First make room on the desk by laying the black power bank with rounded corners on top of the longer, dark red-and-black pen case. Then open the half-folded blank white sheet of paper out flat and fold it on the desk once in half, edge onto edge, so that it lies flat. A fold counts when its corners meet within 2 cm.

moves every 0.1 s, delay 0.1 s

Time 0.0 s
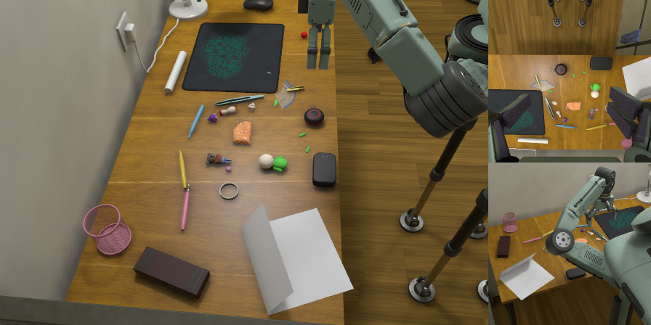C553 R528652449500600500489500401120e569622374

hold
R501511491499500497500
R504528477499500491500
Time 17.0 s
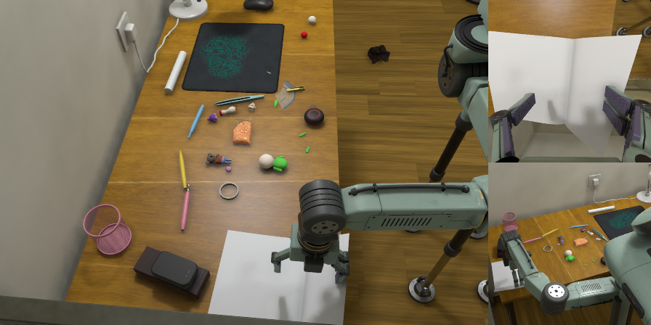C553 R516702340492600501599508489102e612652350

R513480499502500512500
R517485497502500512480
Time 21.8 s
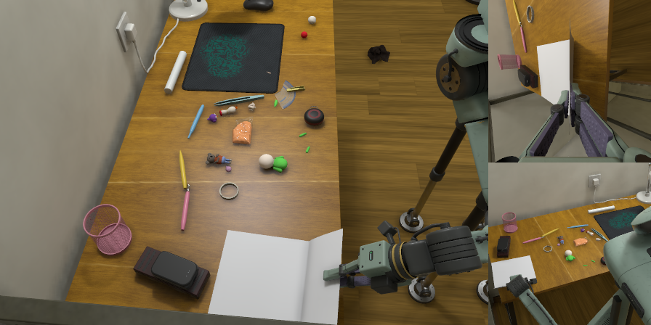C553 R527704336431571513570570486001e631715364

R486490507498496487500
R483488509497495483500
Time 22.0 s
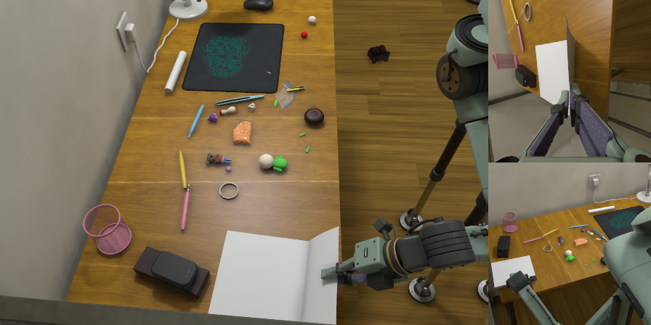C553 R525703337435576511574566487001e630713363

R484487508497495482500e475457477
R484488506497497483500e473455480
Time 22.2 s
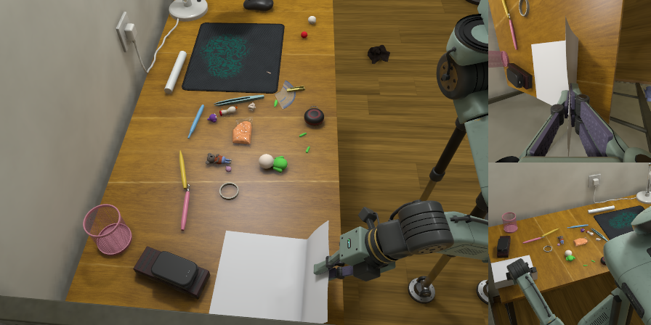C553 R521699339448585507585552489001e622701355

R484489505497498483500e473451483
R485490503497499482500e472448487
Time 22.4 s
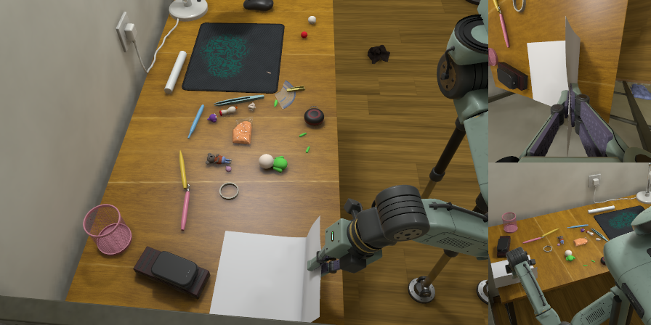C553 R518697340456590505589544489001e620696353

R484491502498500482500e469445491
R474493503498500483500e462442496
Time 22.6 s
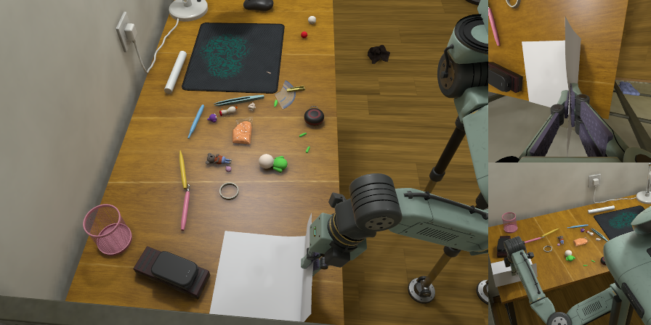C553 R514695340472596504595528489001e610679349

R464496505498500484500e453443503
R459498506498500486500e448450511
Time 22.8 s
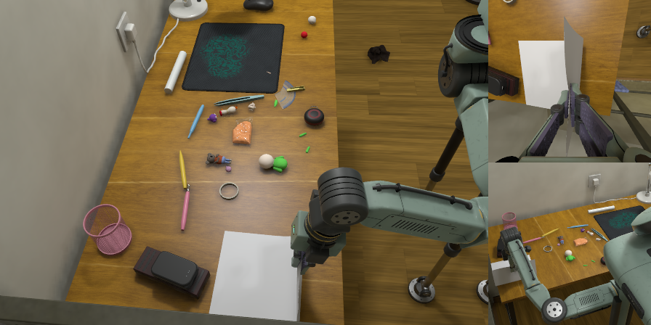C553 R506694341484599503598516489001e600666350

R460501505498500489500e447464516
R460508505498500491500e446484520
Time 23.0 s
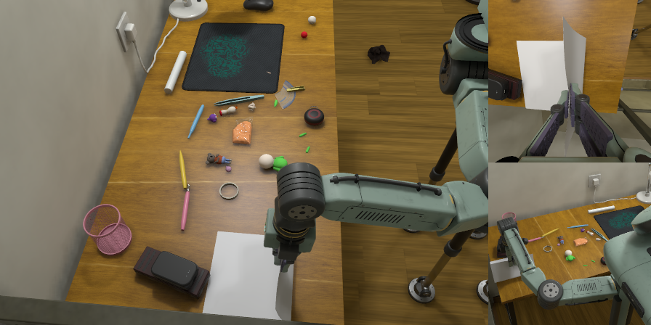C553 R498694342493600502599507489001e588658353

R459512506498500493500e446493523
R460517506e455500522
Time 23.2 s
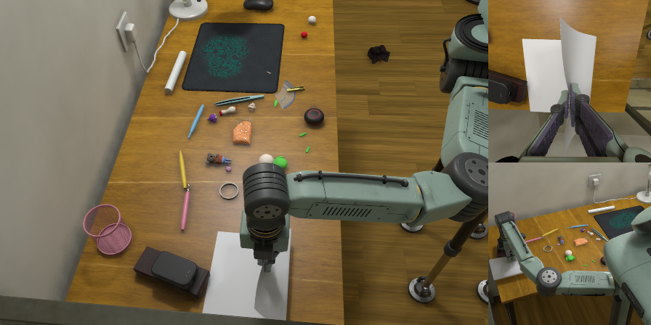C553 R491696343498600501599502489001e582657355

R461520505499500499500
R463524505
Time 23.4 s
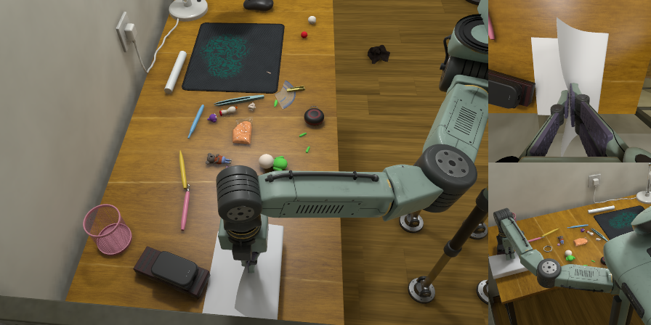C553 R481700344500600500599500489001e568656362

R467526505
R480518503
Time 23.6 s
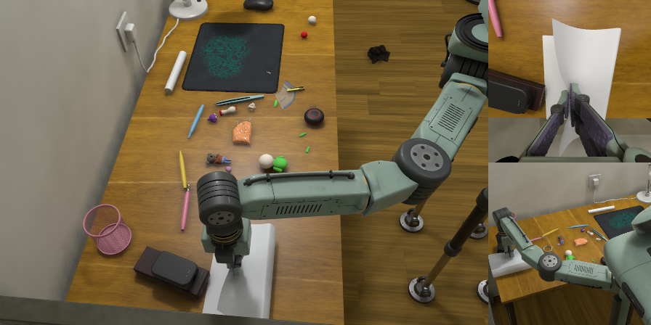C553 R476704345501600501599499489001e563657365

R492508501
hold
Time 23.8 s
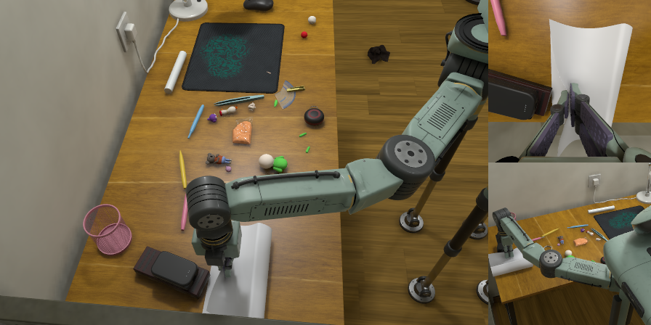C553 R472706345501600500599499489001e558659369

hold
hold
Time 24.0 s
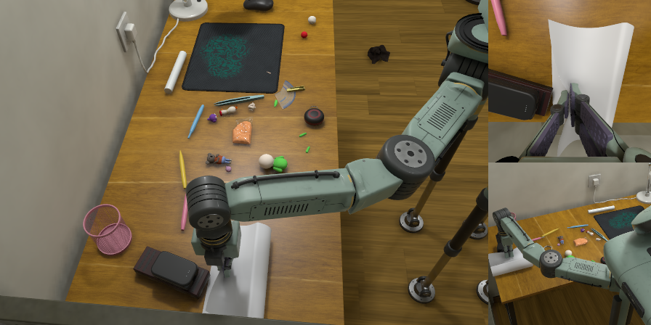C553 R472707345500600500599500489001e558659369

hold
R497511501500502500500
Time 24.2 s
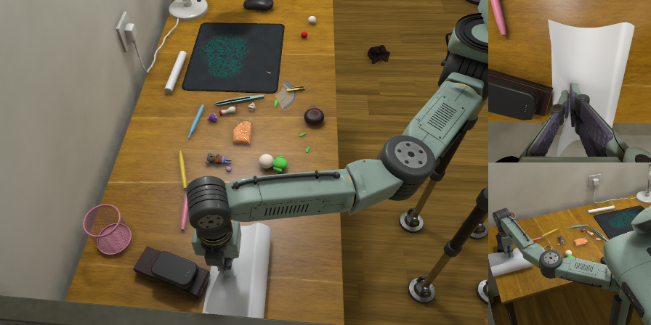C553 R472707345500600500599500489001e558659368

R494521502500503500510
R493521502500502500506
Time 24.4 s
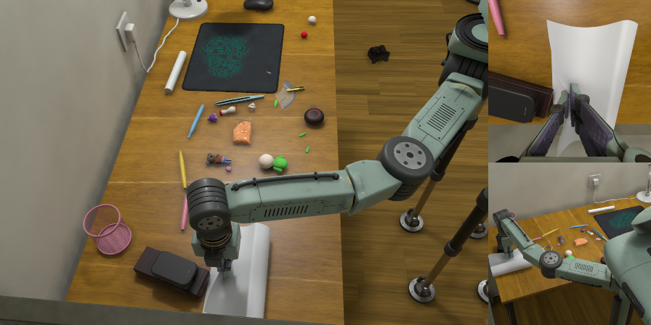C553 R471711345500600500599500487003e557662369

R495515501500501501512
R497510501500500504500
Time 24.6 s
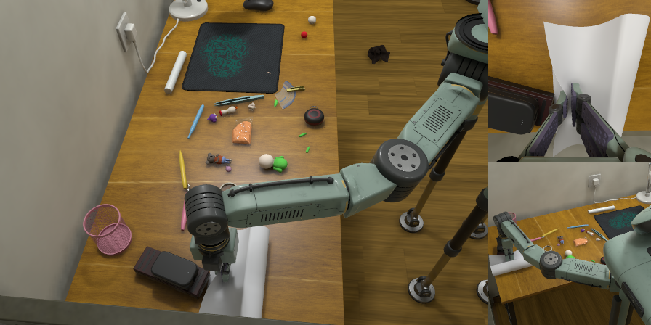C553 R470714346500600500599500486005e557663370

R501508500501500508513
R507503498502500511500e534508473
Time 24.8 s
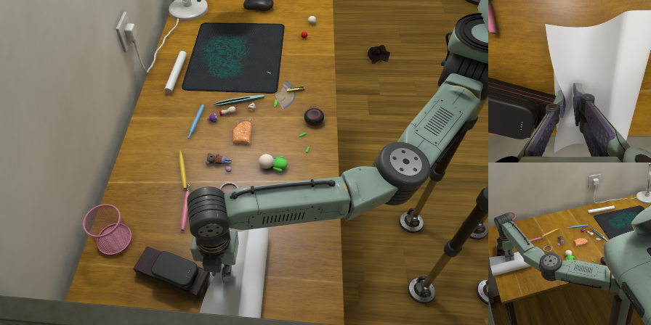C553 R469716346495600500599505486019e560665367

R513499497502500513513
R515498497503500513500
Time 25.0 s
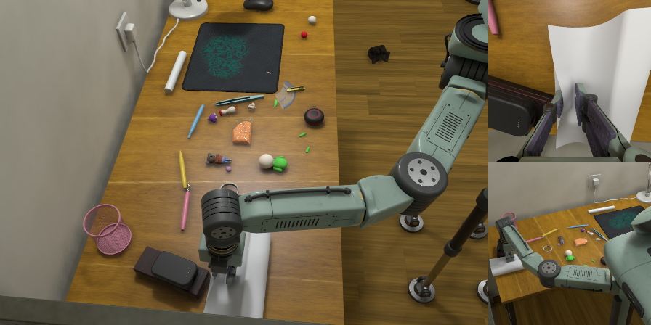C553 R472716345485599501598515486023e569667361

R513498498503500513521
R512498498503500513500
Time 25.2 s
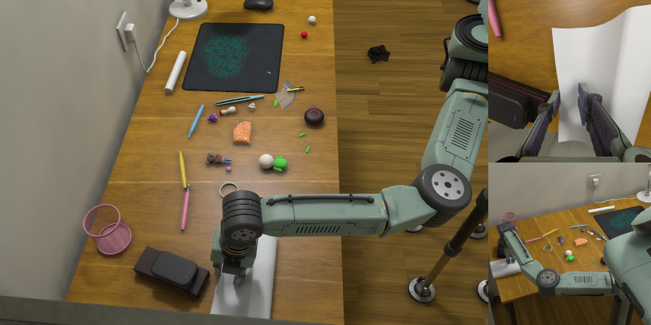C553 R475715345476597503596524487038e578670356

R512498498502500513518
R512498498502500512500
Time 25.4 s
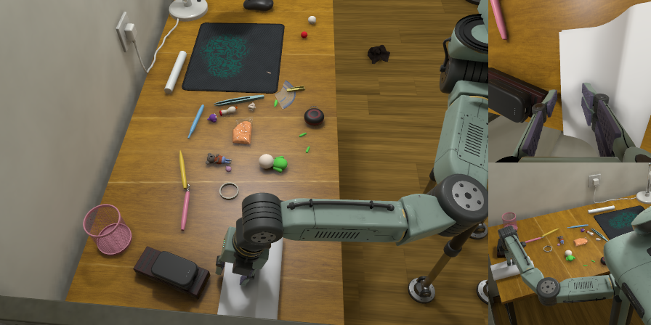C553 R477714345467594504593533487046e585673353

R511498498503500511522
R507499498502500507500
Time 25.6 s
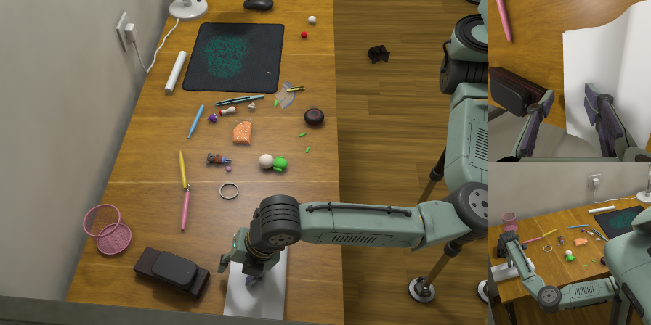C553 R479713344459591505590541488061e592677352

hold
hold
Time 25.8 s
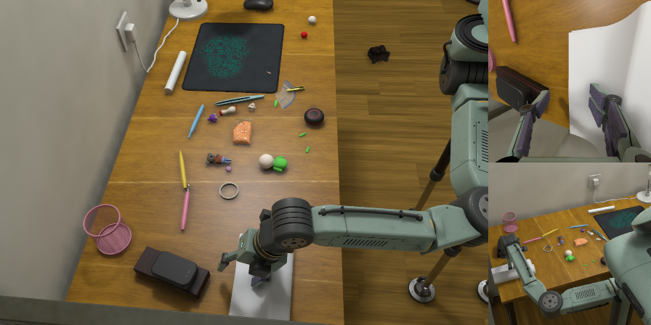C553 R480713344457590506589544488068e594678352

hold
hold
R503503500500500501500e507499498
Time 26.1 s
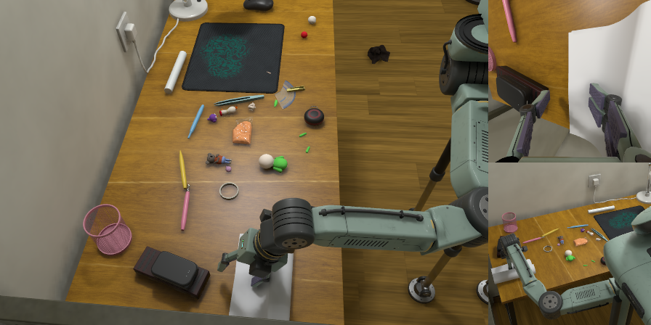C553 R480713344457590506589544488068e594678352

R506503499500500502489e511504498
R508504498501500502500e512505498
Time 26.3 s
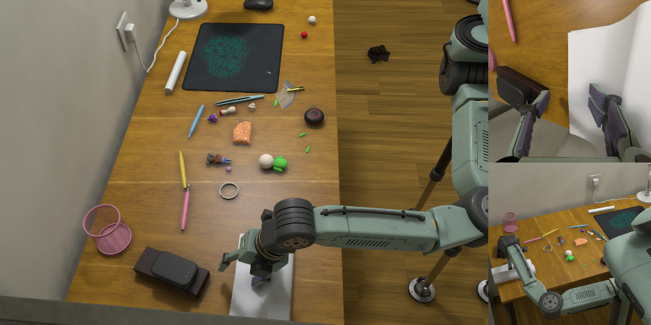C553 R481713344455589506589545488067e596678351

R507504498501500502478e512507499
R507505499e509506499
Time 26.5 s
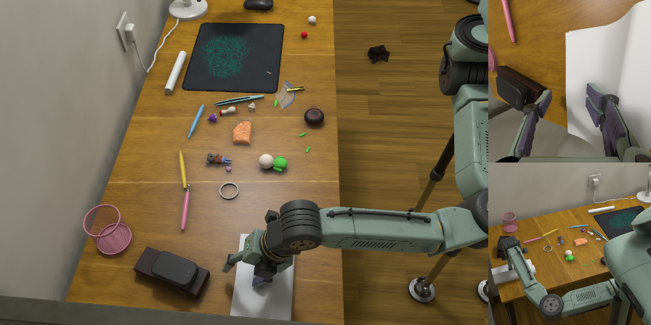C553 R482713344454589506588546488058e597679351

R506505499500500500479e506503499
R505505499
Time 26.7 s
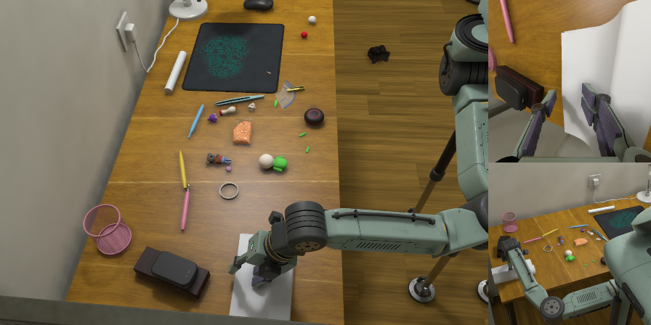C553 R484714344454589506588547488037e600680351

R505505499500500498485
R504506499499500493500
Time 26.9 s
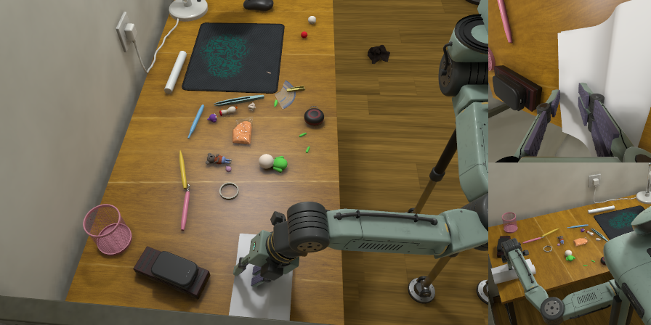C553 R485714344455589506588546488029e600680350

R501506499498500487488
R498505500497500481500
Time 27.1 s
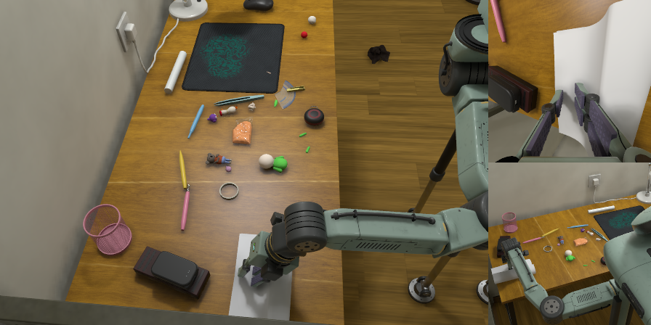C553 R486715343460591505590541488019e599679351

R497505501496500477500
R497506501496500475500
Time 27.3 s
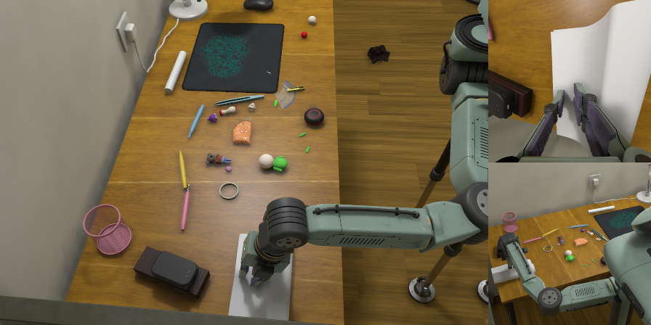C553 R485715344473596504595527487017e592674352

R497505501496500474497
R498503505496500474500
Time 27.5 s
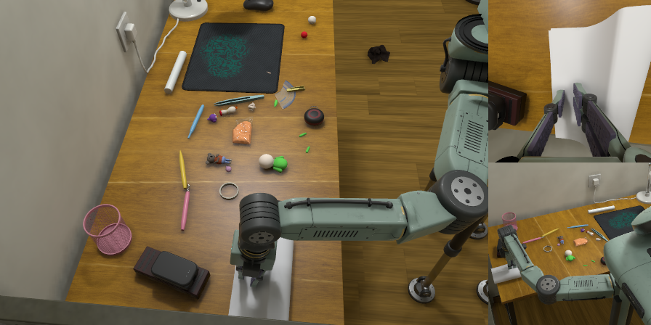C553 R484716344491600502599509486016e581669355

R498500510495500474503e441481537
R499499517495500474500
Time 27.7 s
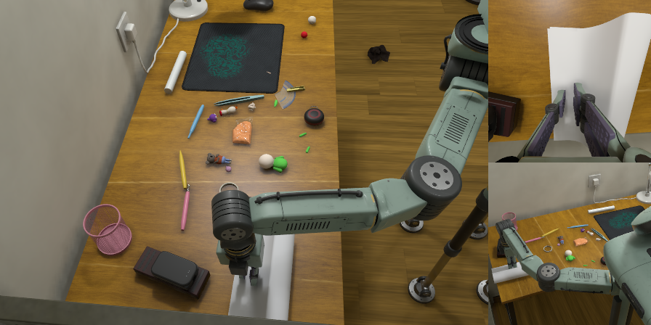C553 R484716345514599499598486486015e563663364

R501499520495500475506
R503498516497500480500
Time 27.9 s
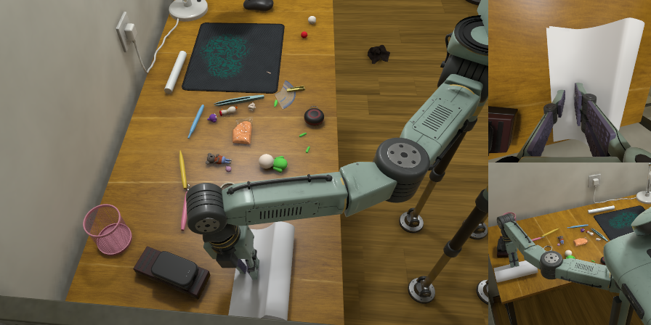C553 R484715348528596497595472487018e557662369

R505498509498501486513e475499529
R506498505498501489500e483495523
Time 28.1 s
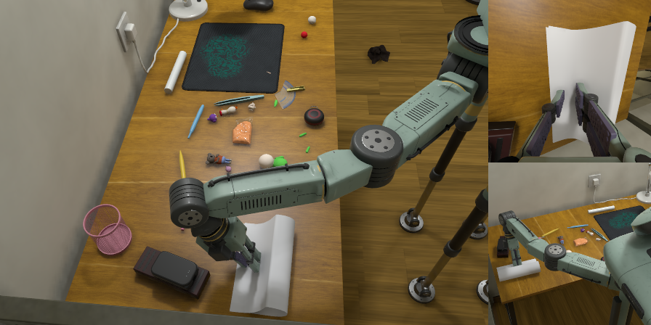C553 R484715351540592495591460488022e548662378

R505497504498500491521e483492523
R505497502499500493500e487493518
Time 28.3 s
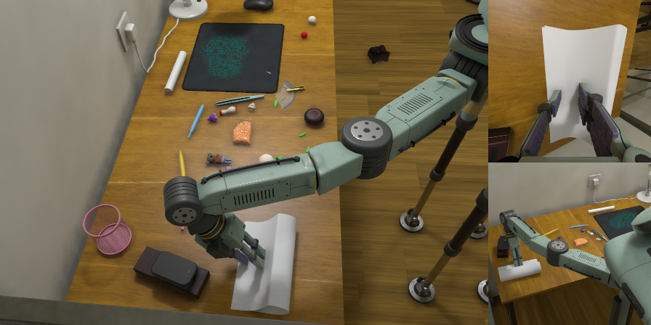C553 R486714352548588493587452488039e542660385

R505497501499500495518e493494510
R506497500499500496500e499494504
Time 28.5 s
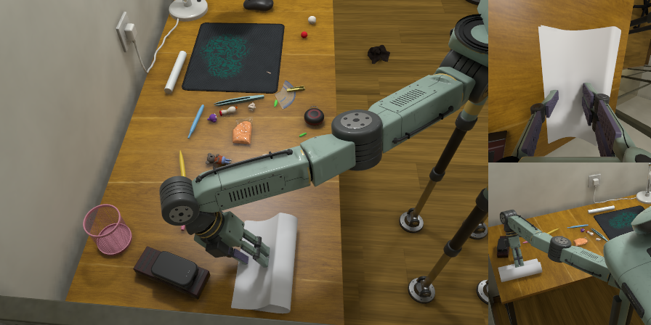C553 R487713352551586493585449488048e541658387

R506498499499500498521
R507499499
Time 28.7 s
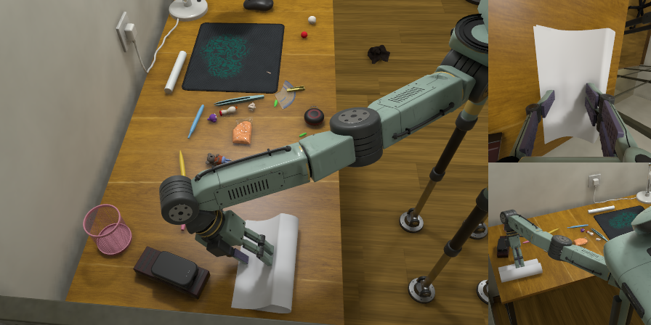C553 R488712352552585492584447488063e541657387

R508500498501500502518
R508503498502500509500
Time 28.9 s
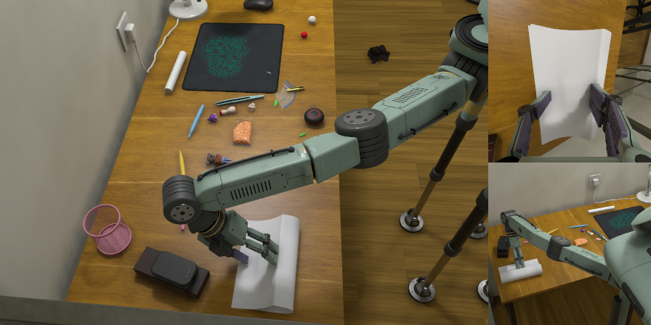C553 R490712352552585492585448488073e545655383

R509506498503500516500
R511509498504500521510e557479452
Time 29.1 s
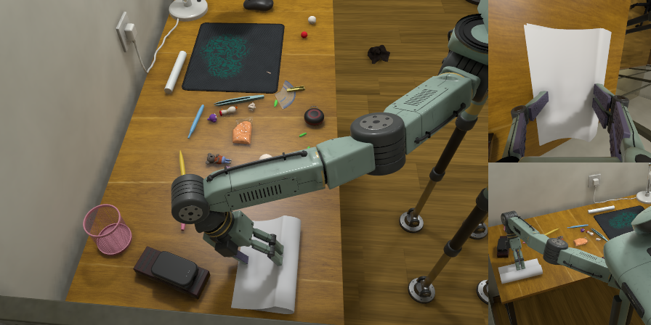C553 R491713352545589493588454488081e549653378

R511511498505499524500e562483456
R510514499505499525512e564492461
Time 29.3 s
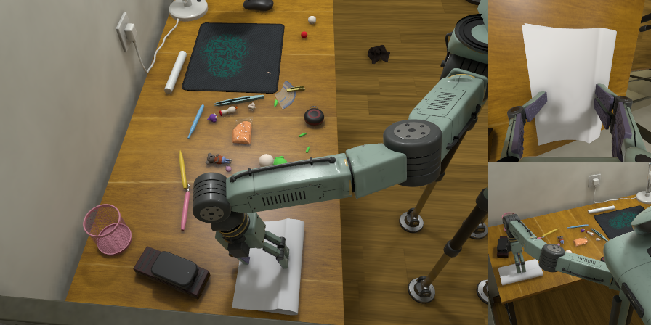C553 R493715351530595495594469487088e561648369

R507515499505500525500e562499468
R504513500504500520506
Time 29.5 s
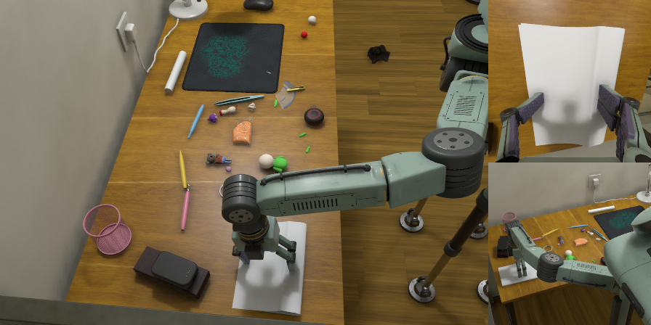C553 R495718351512599497598487486097e574646361

R502507500503500510500
R500504500501500503500
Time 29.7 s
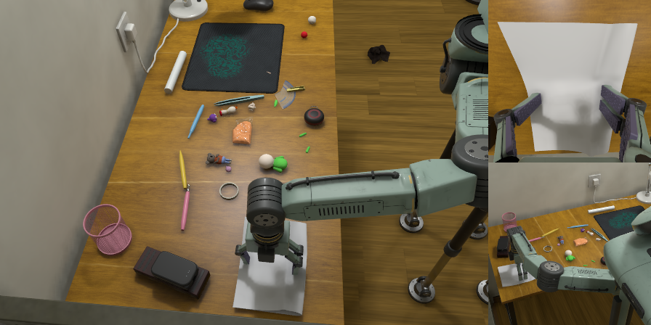C553 R496719351499600500599501486102e586646355

hold
hold
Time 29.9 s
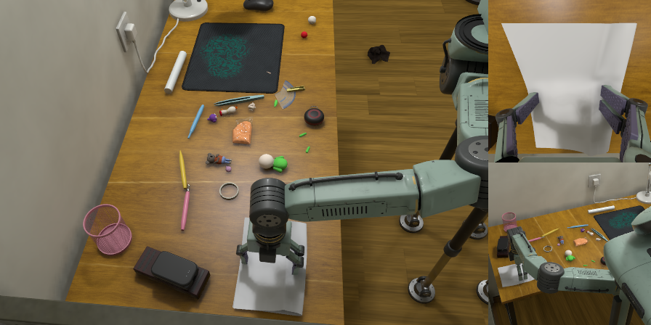C553 R496719351499600499599501486103e586646355

hold
hold
R499480500
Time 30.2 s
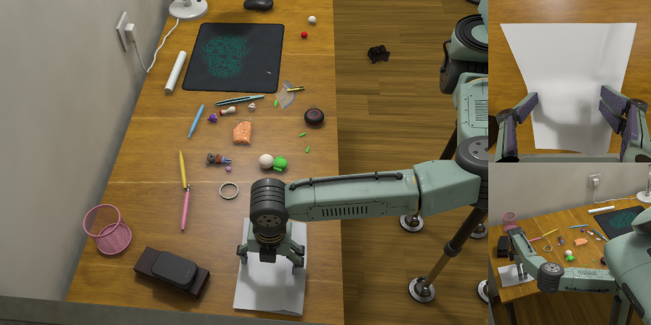C553 R496719351499600500599501486103e586646355

R500458500501502501503
R504457500500513501503e507480503
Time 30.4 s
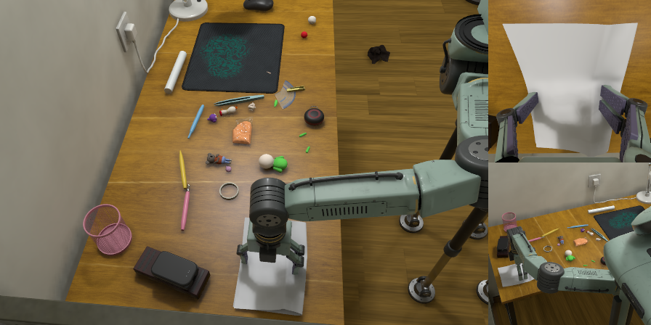C553 R496714351499600500599501486103e587643356

R509476501500525500505
R511493501500533499500
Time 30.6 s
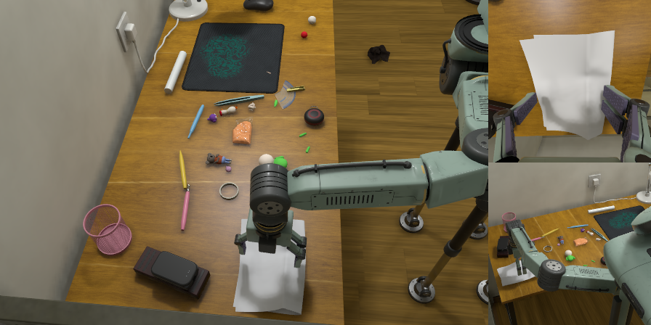C553 R497706352498600500597502474106e589640356

R512500502500536500505e512504495
R513502502499536500500e513503495
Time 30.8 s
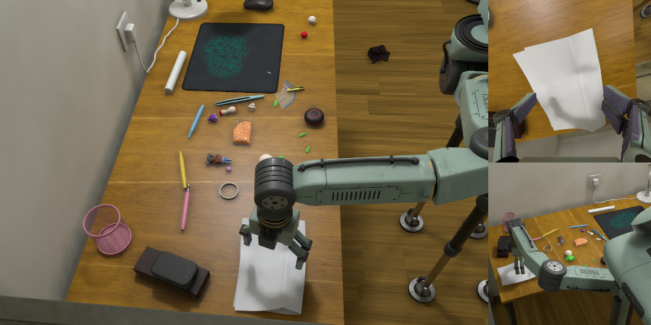C553 R500705352499600500587501450110e592641355

R514502502499536500500e512504495
R514503502500535499500e511504496
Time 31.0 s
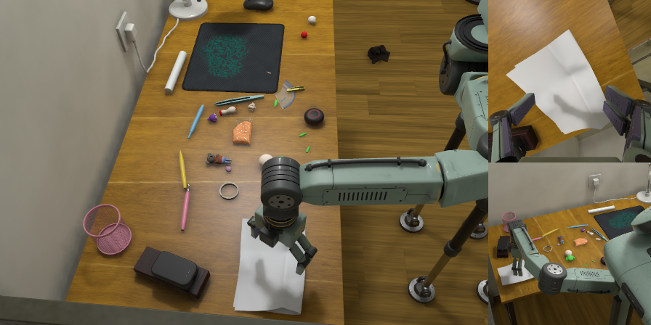C553 R502705352498600500575501434111e593641354

R514503502500536499505
R513502502500536499500
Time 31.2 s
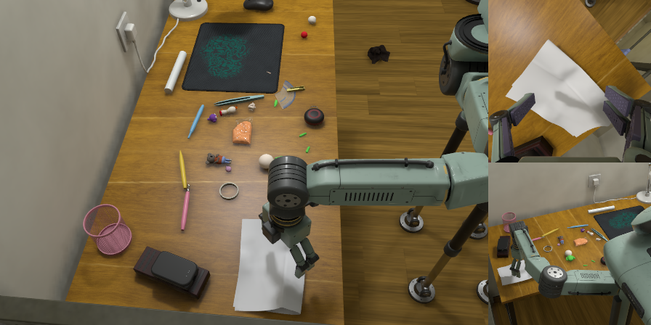C553 R506706353499600500550501413111e597643353

R513503502500536499504e512506496
R513503502500535499500e512504497
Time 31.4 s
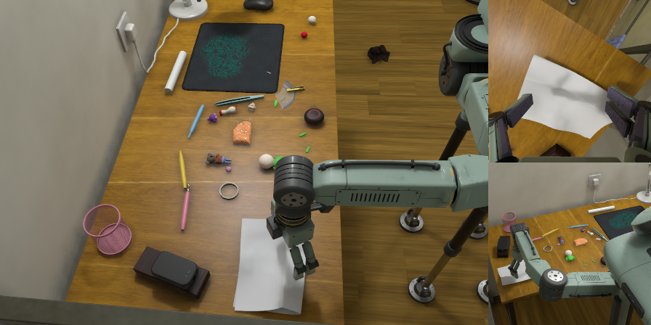C553 R508706353499600500525500403116e600644352

R513503502500534500500e512504497
R508502501500521500503e506503498
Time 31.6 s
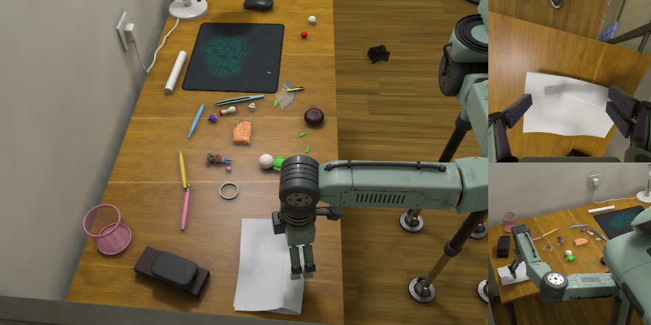C553 R511707354500600500498500400117e603645352

Re502501499
R500500500500501499500
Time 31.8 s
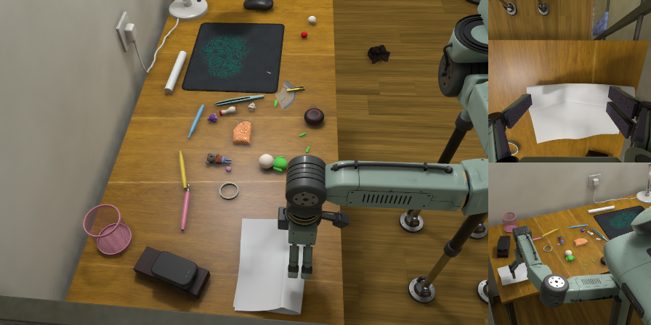C553 R513707354500600500487500401120e603645351

R500500500
R500500500500500500500
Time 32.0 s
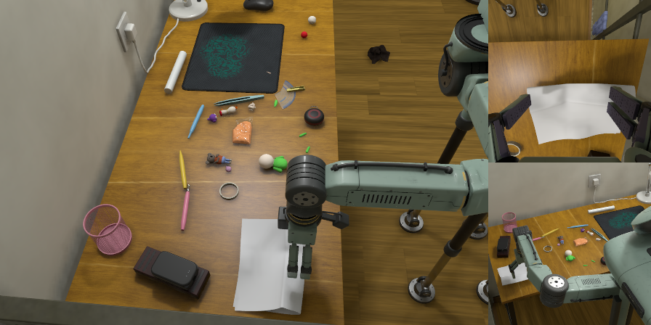C553 R513707354500600500486500401120e603645351

hold
R500503501
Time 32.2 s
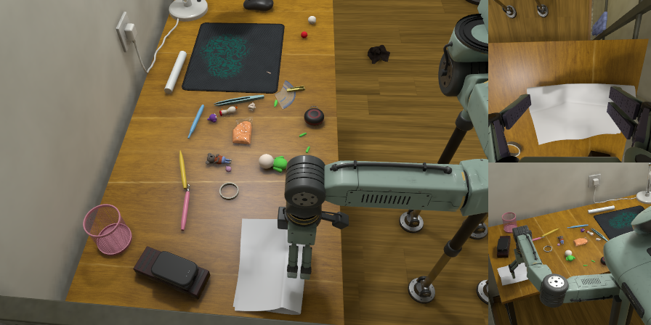C553 R513707354500600500486500401120e603645351

R502521504
R504538506
